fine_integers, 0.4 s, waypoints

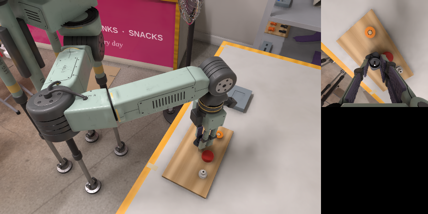R 690 -48 64, 0 -1 -100, 80 -60 0, 29. Base. Camera 782 -467 664, -33 58 -74, 87 49 -1
68959,-4822,6405,28017,14098,-104,2922,0,0,0

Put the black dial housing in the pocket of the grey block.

70712,9831,6396,27240,15714,-33,2166,-2,-2,0
